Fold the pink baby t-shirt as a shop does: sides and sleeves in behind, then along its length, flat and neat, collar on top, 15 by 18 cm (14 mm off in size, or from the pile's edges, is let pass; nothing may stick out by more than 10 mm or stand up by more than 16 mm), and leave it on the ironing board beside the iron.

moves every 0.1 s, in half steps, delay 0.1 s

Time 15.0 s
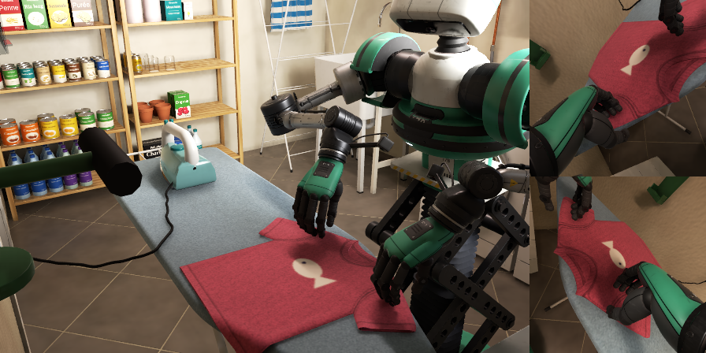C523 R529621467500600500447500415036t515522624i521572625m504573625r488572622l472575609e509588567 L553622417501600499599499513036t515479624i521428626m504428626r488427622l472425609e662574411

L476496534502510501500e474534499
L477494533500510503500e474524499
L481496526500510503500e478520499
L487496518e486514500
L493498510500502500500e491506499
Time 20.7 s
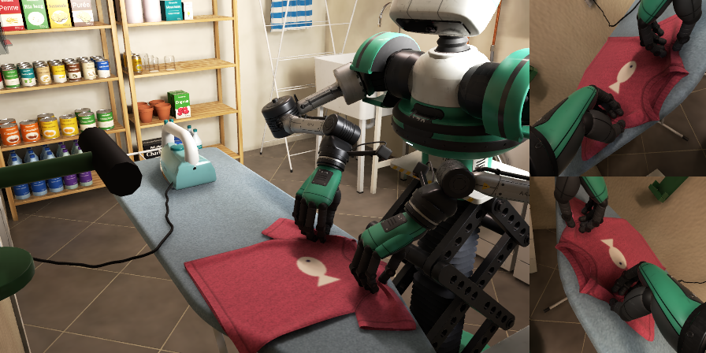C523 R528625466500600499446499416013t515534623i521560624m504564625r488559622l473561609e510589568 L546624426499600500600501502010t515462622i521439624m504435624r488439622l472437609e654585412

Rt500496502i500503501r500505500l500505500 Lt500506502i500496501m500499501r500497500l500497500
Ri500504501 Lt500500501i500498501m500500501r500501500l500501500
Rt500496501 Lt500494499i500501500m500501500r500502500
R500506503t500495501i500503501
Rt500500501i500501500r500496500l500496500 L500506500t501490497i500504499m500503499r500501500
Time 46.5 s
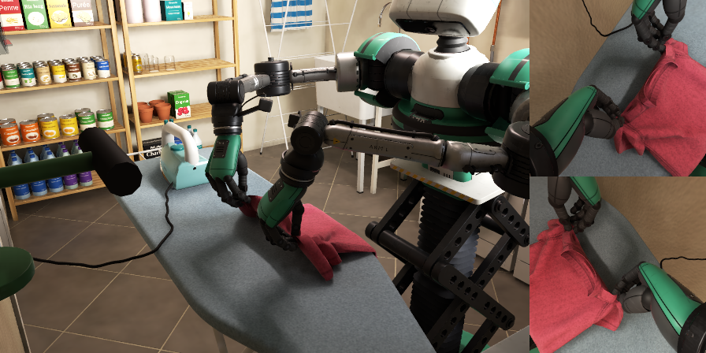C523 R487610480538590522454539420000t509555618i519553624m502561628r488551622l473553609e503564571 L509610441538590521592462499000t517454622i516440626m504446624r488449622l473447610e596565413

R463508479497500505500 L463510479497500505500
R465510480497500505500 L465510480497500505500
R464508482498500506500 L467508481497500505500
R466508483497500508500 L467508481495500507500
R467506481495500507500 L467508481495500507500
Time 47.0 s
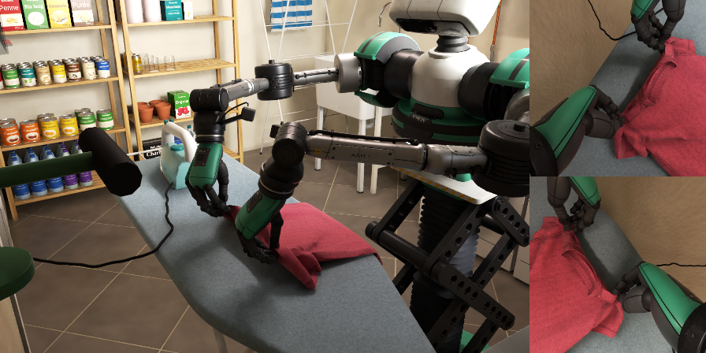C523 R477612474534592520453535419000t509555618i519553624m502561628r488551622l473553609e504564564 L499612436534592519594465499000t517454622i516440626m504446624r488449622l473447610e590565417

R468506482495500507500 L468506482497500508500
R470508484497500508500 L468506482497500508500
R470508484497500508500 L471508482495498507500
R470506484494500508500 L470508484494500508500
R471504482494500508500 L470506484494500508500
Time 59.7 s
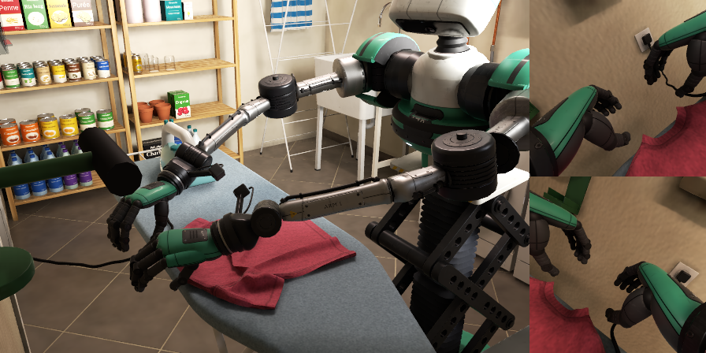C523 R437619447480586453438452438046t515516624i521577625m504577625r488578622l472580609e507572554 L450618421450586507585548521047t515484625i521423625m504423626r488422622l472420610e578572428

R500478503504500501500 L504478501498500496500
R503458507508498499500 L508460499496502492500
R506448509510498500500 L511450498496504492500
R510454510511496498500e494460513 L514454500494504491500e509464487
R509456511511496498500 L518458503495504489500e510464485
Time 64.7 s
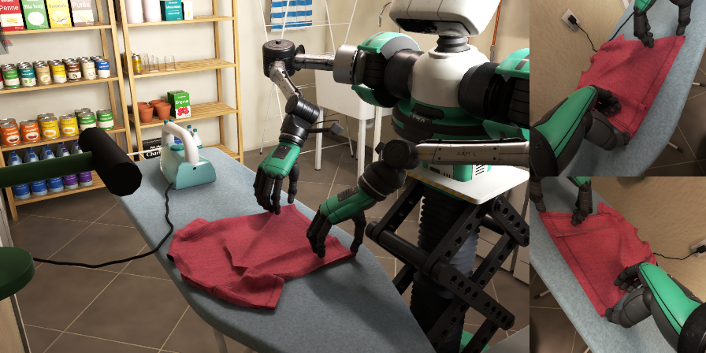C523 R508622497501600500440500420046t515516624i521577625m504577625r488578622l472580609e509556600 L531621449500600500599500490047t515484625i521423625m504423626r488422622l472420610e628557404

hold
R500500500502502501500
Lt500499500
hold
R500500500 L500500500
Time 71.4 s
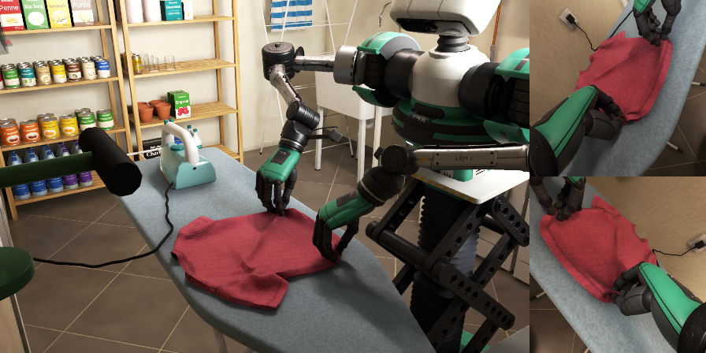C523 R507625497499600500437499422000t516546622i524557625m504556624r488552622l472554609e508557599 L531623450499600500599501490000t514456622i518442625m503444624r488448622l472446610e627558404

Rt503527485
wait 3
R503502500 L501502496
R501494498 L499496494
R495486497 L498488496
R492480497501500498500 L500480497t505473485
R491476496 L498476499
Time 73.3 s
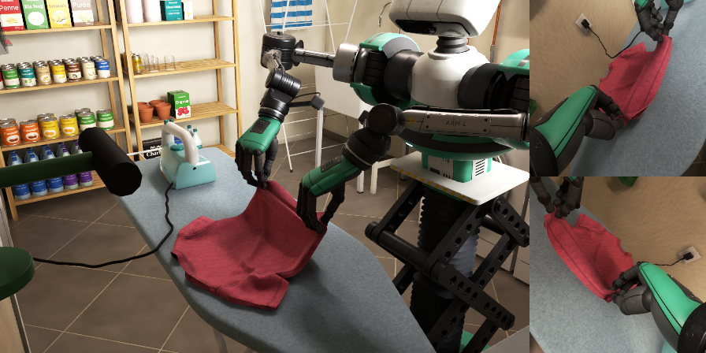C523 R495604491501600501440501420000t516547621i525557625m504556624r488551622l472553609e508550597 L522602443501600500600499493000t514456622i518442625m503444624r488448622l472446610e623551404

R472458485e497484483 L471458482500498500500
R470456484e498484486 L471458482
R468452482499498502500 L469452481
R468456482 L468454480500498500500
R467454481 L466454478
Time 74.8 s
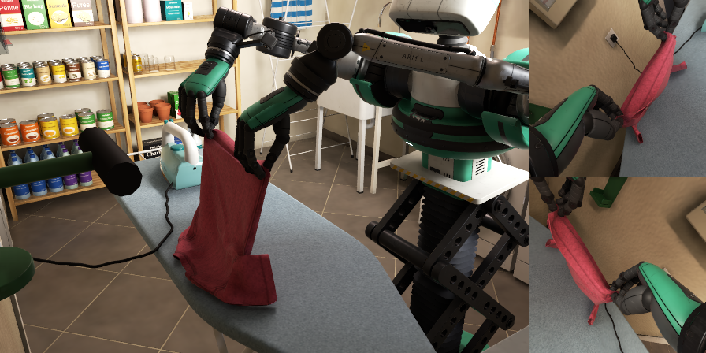C523 R470570475499600500442499419000t516547621i525557625m504556624r488551622l472553609e507538577 L497569427499600499600501496000t514456622i518442625m503444624r488448622l472446610e603540412

R470468484497500505500 L469468481497500505500
R473468483498500506500 L474470481497500505500
R474470484497500508500 L477472484495500507500
R478472487495500507500 L478472487497500508500
R481474489497500505500 L479472488498498506500
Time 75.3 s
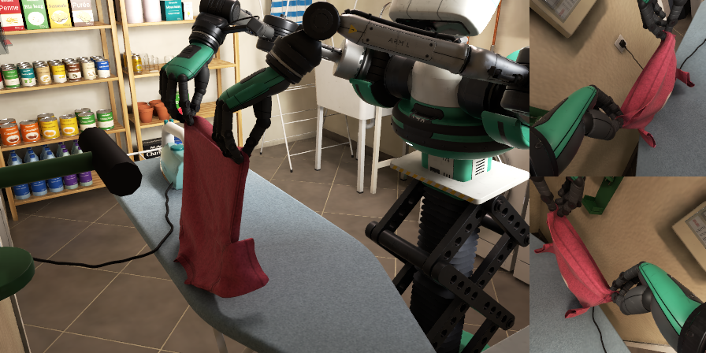C523 R462562470494600497442494419000t516547621i525557625m504556624r488551622l472553609e507536570 L489561422494600496600506495000t514455622i518442625m503444624r488448622l472446610e597538416

R483474490497500505500 L481474489497498505500
R483476490498500506500 L483478490497500505500
R483478493498500506500 L484478491497500505500
R486478492497500505500 L487478491497500505500
R487478494495502507500 L487480494495500507500
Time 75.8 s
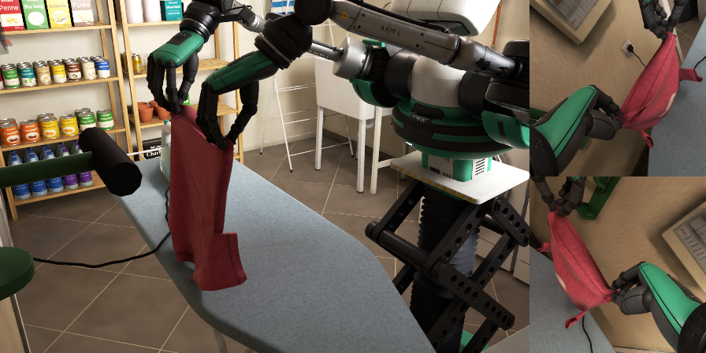C523 R457556468490599495443490419000t516547621i525557625m504556624r488551622l472553609e508535565 L484554419490599494599510496000t514455622i518442625m503444624r488448622l472446610e593536419

R489482495495500507500 L489482495495500507500
R491484496498500506500e505490496 L492482494498500506500
L495488497
hold
R500498500
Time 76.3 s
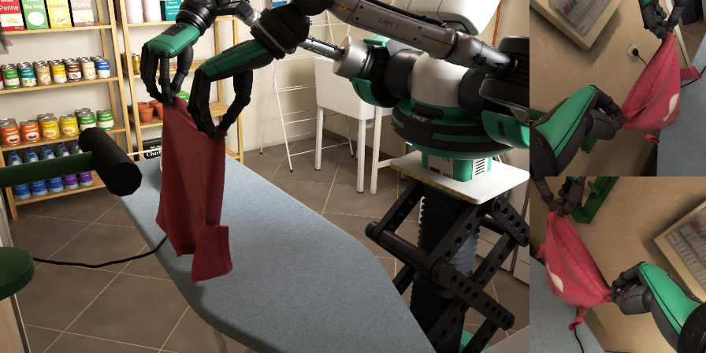C523 R455552466486599493443486419000t516547621i525557625m504556624r488551622l472553609e509533563 L481550418485599492599514495000t514455621i518442625m503444624r488448622l472446610e591535421

hold
hold
hold
hold
hold
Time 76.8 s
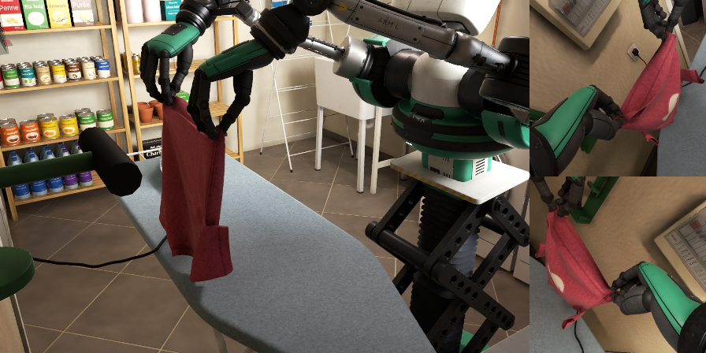C523 R455552466486599493443486419000t516547621i525557625m504556624r488551622l472553609e509533563 L481550418485599492599514495000t514455621i518442625m503444624r488448622l472446610e591535421

hold
hold
hold
hold
hold
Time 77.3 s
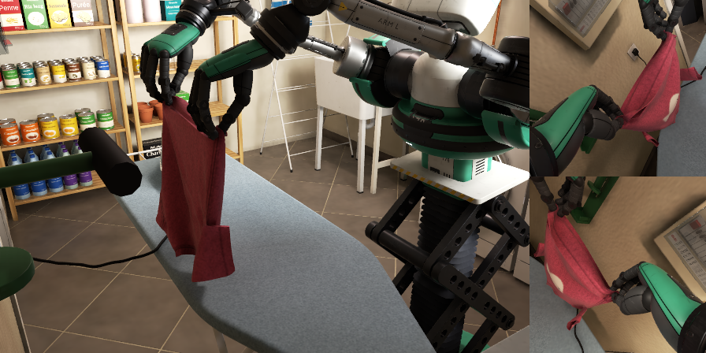C523 R455552466486599493443486419000t516547621i525557625m504556624r488551622l472553609e509533563 L481550418485599492599514495000t514455622i518442625m503444624r488448622l472446610e591535421

hold
hold
hold
hold
hold
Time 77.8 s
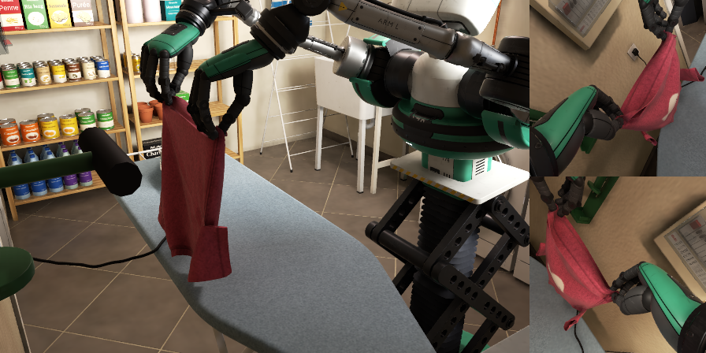C523 R454552466486599493443486419000t516547621i525557625m504556624r488551622l472553609e509533563 L481550418485599492599514495000t514455621i518442625m503444624r488448622l472446610e591535421

hold
hold
hold
hold
hold
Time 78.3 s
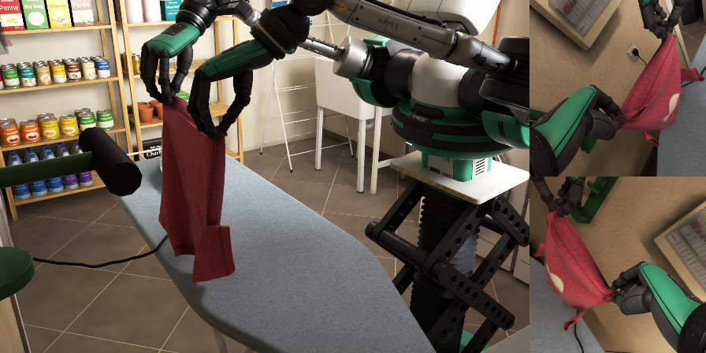C523 R454552466486599493443486419000t516547621i525557625m504556624r488551622l472553609e509533563 L481550418485599492599514495000t514455621i518442625m503444624r488448622l472446610e591535421

hold
hold
hold
hold
hold
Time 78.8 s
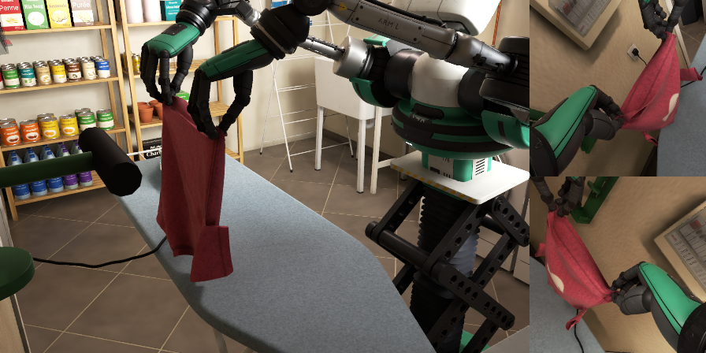C523 R454552466486599493443486419000t516547621i525557625m504556624r488551622l472553609e509533563 L481550418485599492599514495000t514455621i518442625m503444624r488448622l472446610e591535421

hold
hold
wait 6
R502498501498502499500 L502498501500498500500
R500498503498506499500 L503496500501494498500e505488503
R500496503500508497500 L503496500501490498500
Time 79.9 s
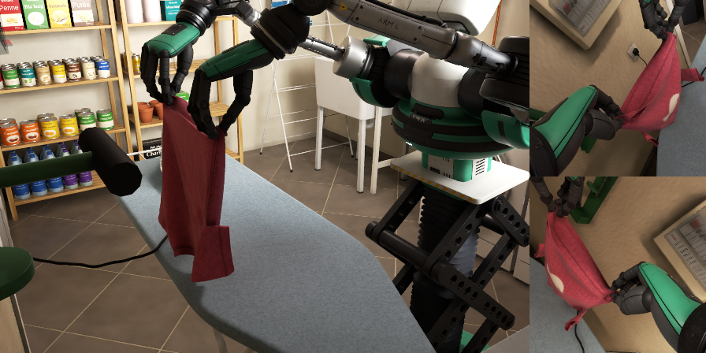C523 R455552466486599492442485420000t516547621i525557625m504556624r488551622l472553609e509533563 L481550418486599492599514496000t514455621i518442625m503444624r488448622l472446610e591535421

R503494502500510497500 L503494500503488500500
R503494502500512497500 L506494499504488498500
R503494502500514497500 L507494497504486498500
R502494501501514496500 L506494499502484497500
R503494502501514496500 L506494499502484497500
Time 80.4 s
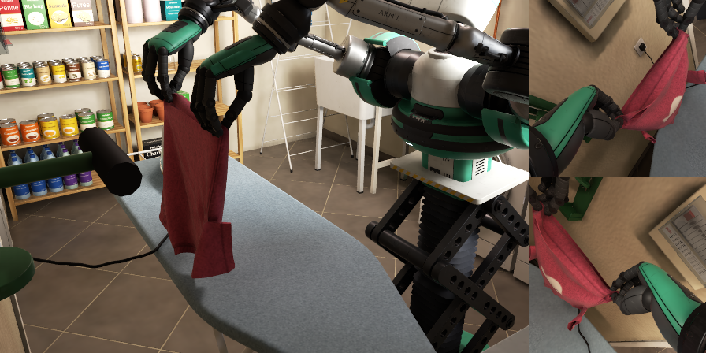C523 R455550467488599493433487427000t516547621i525557625m504556624r488551622l472553609e510532563 L483549417488599493599512508000t514455621i518442625m503444624r488448622l472446610e592532421

R503494502501516496500 L506494499504484498500
R502494504501516496500 L506494499504484498500
R502494504500514497500 L504494498502486497500
R503494502500514497500 L505494496502486497500l500501500
R502494501501514496500 L506494499502486497500
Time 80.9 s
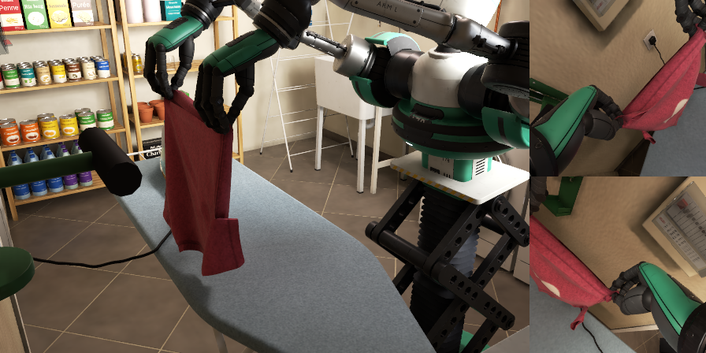C523 R456549467491599495423490437000t516547621i525557625m504556624r488551622l472553609e511530561 L484548417492600495597509522000t514455621i518442625m503444624r488448622l472446610e592530423

R502494501501512496500 L504494501502486497500
R502496504500510497500 L504494498501488498500
R502496504500508497500 L504496498501492498500
R500496503501506498500 L503498500501494498500
hold
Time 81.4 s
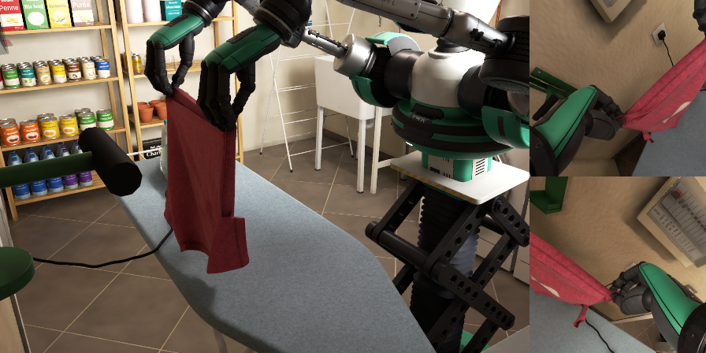C523 R456548468494600496417493445000t516547621i525557625m504556624r488551622l472553609e512528559 L485547417494600496594507533000t514455621i518442625m504444624r488448622l472447610e591529424

hold
hold
hold
hold
hold
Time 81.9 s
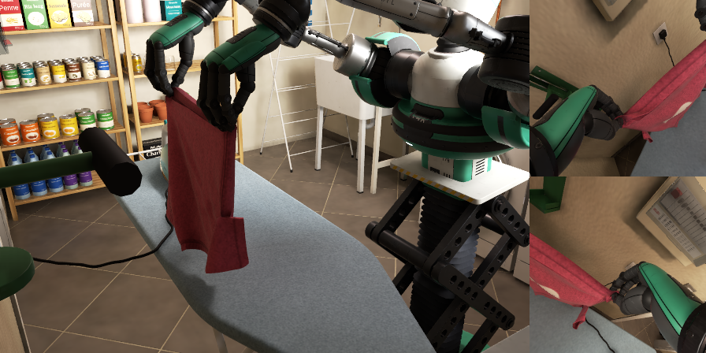C523 R456548468494600496417493445000t516547621i525557625m504556624r488551622l472553609e512528558 L485547417494600496594507533000t514455621i518442625m504444624r488448622l472447610e591529424

hold
hold
hold
hold
hold
R490500490497498508500 L490498490495502507500
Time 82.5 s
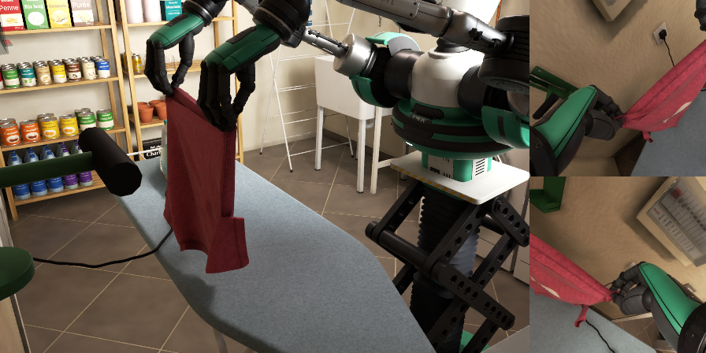C523 R456548468494600496417493445000t516547621i525557625m504556624r488551622l472553609e512528558 L485547417494600496594507533000t514455621i518442625m504444624r488448622l472447610e591529424

R479500481492498514500 L478498482492502514500
R475500477491498516500e501500496 L473500479491502516500
R475498477491498516500 L473500479491502516500
R475498480491498516500 L475500480491502516500
R477500481492500514500 L477500481492502514500
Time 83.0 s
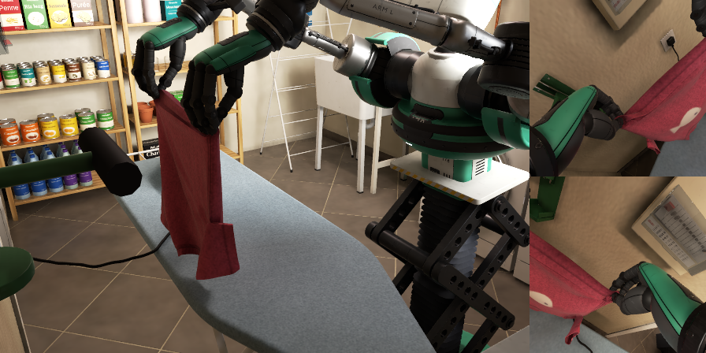C523 R450548462482598490420479444000t516547621i525557625m504556624r488551622l472553609e512529557 L478547412482598490593520531000t514455621i518442625m504444624r488448622l472447610e591531423

R478498482494500513500 L480500483491502513500e500502497
R481498482494498513500 L482500484492502511500e501502498
R484500484495498511500 L483498486495500511500e501506498
R485502487495498511500 L485500487495500511500e500506497
R487498491496500509500 L487498491494502508500
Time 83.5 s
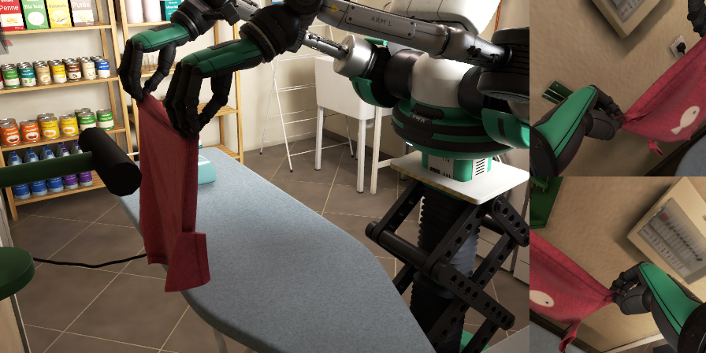C523 R444548457472595484423468445000t516547621i525557625m504556624r488551622l472553609e512531555 L473547407472595484591532528000t514455621i518442625m503444624r488448622l472447610e590532423

R490500493497500508500 L490500493495502507500
R493498495 L493500495
R495500497499500502500 L498502496
R500502497 L498504499499500502500
R500508500 L500508500
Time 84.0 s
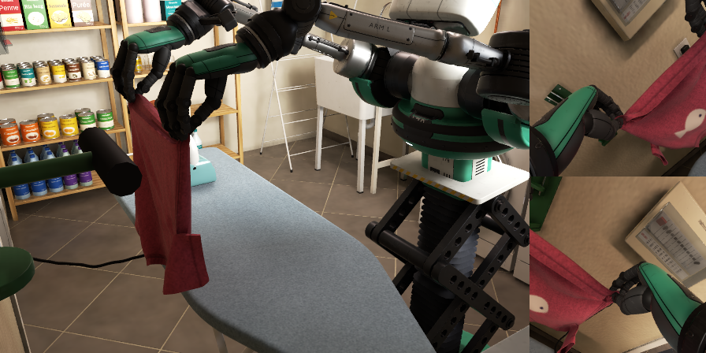C523 R442548455468593482425463445000t516548621i525557625m504556624r488551622l472553609e512531554 L470547406468593482590536526000t514455621i518442625m503444624r488448622l472447610e590533423

R502514501 L503514500
R502522501 L502520501501500498500
R502528501 L503526500
R500530503501500498500 L502530501
R502532501 L502534501501500498500
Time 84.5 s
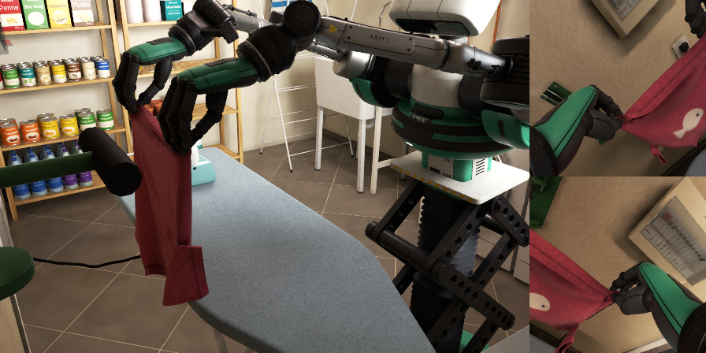C523 R442554455468593482425463445000t516548621i525557625m504556624r488551622l472553609e511533555 L470552405468593482590536526000t514455621i518442625m503444624r488448622l472447610e591535421

R502532501501500498500 L503534502
R503532502 L504530501501500498500
R503528502501500498500e498502506 L504528501
R503524502501500498500 L503524502500500497500
R503518502500500497500 L503520502500500497500
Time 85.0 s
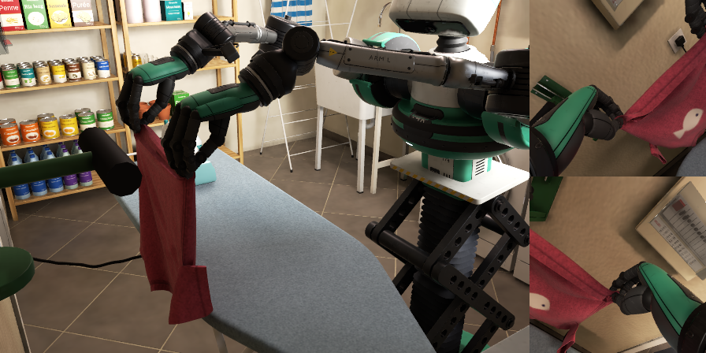C523 R443562456469594483424465445000t516547621i525557625m504556624r488551622l472553609e509536557 L471561406469594483590535526000t514455621i518442625m503444624r488448622l472447610e592538419

R504514505502500497500 L505514503502500497500
R508510506502500497500 L509510504
R513508506 L513508506502500497500e510492497
R516508509502500497500 L517508507
R521508512502498497500 L522506511501500496500
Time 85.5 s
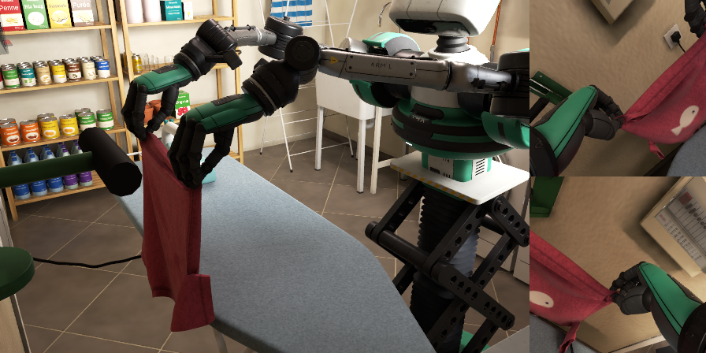C523 R445566457471594484423467445000t516547621i525557625m504556624r488551622l472553609e509536558 L473565407472595484591532527000t514455621i518442625m503444624r488448622l472447610e593539418

R524508515502498497500 L525508513502500494500
R528506515503498495500 L526506516503502495500
R530504516503500495500 L530504516503502495500
R533504519503498495500 L534504517502502494500
R535506520505498493500 L536504518502502494500
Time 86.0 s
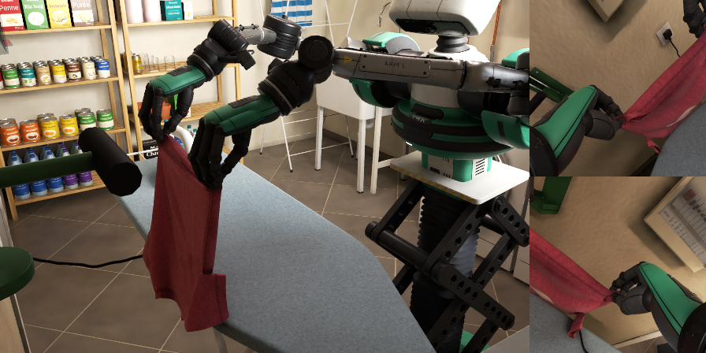C523 R452568461475596486423472443000t516547621i525557625m504556624r488551622l472553609e508536564 L480567411476596486592527527000t514455621i518442625m503444624r488448622l472447610e598538415

R537504521505498493500 L537504521502502494500
R538504522505498493500e503488527 L538502522503502492500
R540502523503498492500 L541502522505502493500
R539500521505498493500 L538500522505502493500e527490492
R525498513 L524498515e517490497
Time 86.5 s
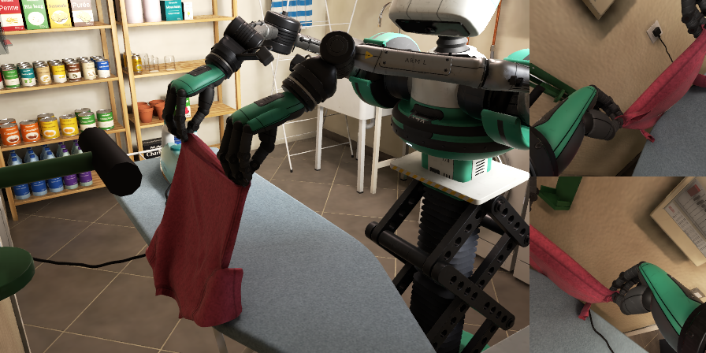C523 R462570467481598489423478441000t516548621i525557625m504556624r488551622l472553609e508534571 L491568417480597489594522525000t514455621i518442625m504444624r488448622l472447610e606538412

hold
hold
hold
hold
R502498501 L503498500
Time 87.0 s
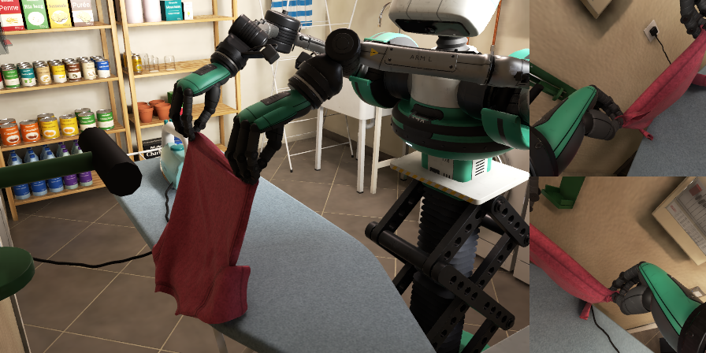C523 R464570468482598490423479440000t516548621i525557625m504556624r488551622l472553609e508534573 L492568418482598490595520525000t514455621i518442625m504444624r488448622l472447610e608537411

R503496502
hold
hold
hold
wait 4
R500486500 L500500503
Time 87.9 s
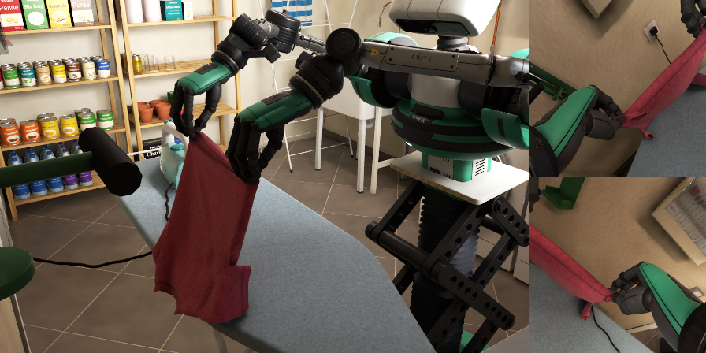C523 R465569468482598490423479440000t516548621i525557625m504556624r488551622l472553609e508533573 L493568418482598490595520525000t514455621i518442625m504444624r488448622l472447610e608537411

R499472502 L499500504
R498468503498502499500 L500500507
R498472503 L500502507
R498478503 L501502508
R498486503 L501502508
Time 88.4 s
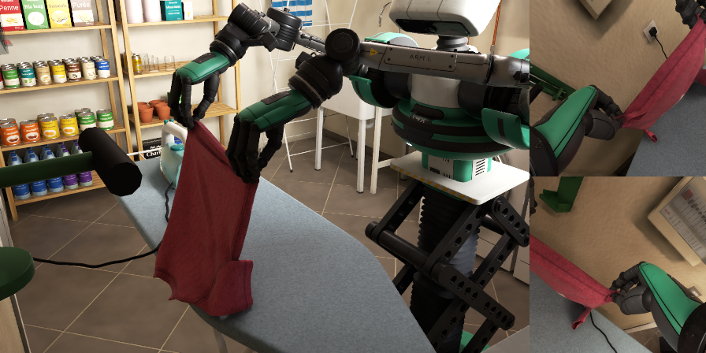C523 R464564468482598490422480441000t516548621i525557625m504556624r488551622l472553609e509532572 L492568419482598490595520525000t514455621i518442625m504444624r488448622l472447610e607537411

R498494506 L500502510
R499496509 L500502510
R499498509 L499502512
R497500510 L501504513500498497500
R499500512501500498500 L501504513
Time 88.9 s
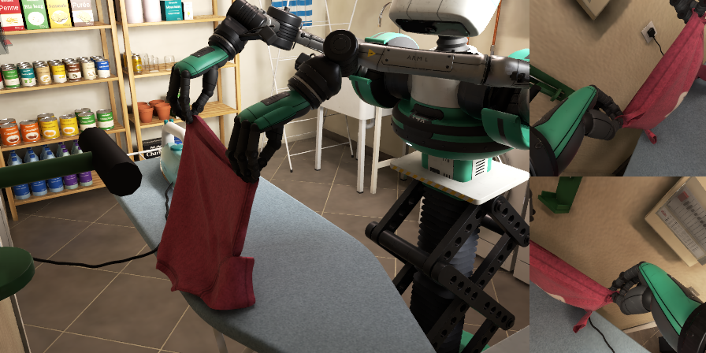C523 R463562470482598489422479441000t516548621i525557625m504556624r488551622l472553609e509532573 L492569422482598490595520525000t514455621i518442625m504444624r488448622l472447610e607537412

R498500513 L501504513
R500500514501500498500 L501504516
R500502517 L502506518501500498500
R500502517501500498500 L502506518
R499502519 L500506517501500498500
